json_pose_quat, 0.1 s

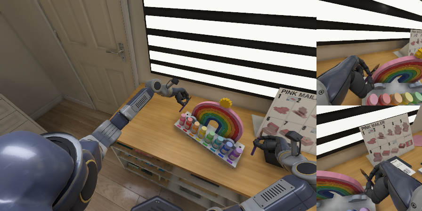R 532 -266 151, 45 56 -70, 75 -66 -5, 0, tips 18 35 106, 19 55 108, 6 44 64, -9 41 57, -21 40 52. L 632 75 158, -9 -71 -70, -99 11 2, 0, tips 18 -34 106, 19 -55 108, 7 -44 64, -10 -41 57, -21 -40 52. Base. Camera 107 32 653, 64 28 -72, 40 -92 0
{"right": {"position": [0.532, -0.266, 0.151], "rotation": [0.180, -0.844, -0.371, -0.344], "gripper": 0.000, "thumb": [0.018, 0.035, 0.106], "index": [0.019, 0.055, 0.108], "middle": [0.006, 0.044, 0.064], "ring": [-0.009, 0.041, 0.057], "little": [-0.021, 0.040, 0.052]}, "left": {"position": [0.632, 0.075, 0.158], "rotation": [0.294, 0.617, -0.685, 0.252], "gripper": 0.000, "thumb": [0.018, -0.034, 0.106], "index": [0.019, -0.055, 0.108], "middle": [0.007, -0.044, 0.064], "ring": [-0.010, -0.041, 0.057], "little": [-0.021, -0.040, 0.052]}, "base": [0.000, 0.000, 0.000]}

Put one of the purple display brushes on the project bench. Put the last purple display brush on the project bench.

{"right": {"position": [0.515, -0.278, 0.139], "rotation": [0.147, -0.880, -0.356, -0.278], "gripper": 0.001, "thumb": [0.018, 0.040, 0.103], "index": [0.020, 0.049, 0.105], "middle": [0.006, 0.045, 0.063], "ring": [-0.010, 0.042, 0.056], "little": [-0.021, 0.040, 0.051]}, "left": {"position": [0.609, 0.091, 0.146], "rotation": [0.239, 0.644, -0.699, 0.199], "thumb": [0.018, -0.040, 0.103], "index": [0.020, -0.049, 0.105], "middle": [0.007, -0.044, 0.063]}}
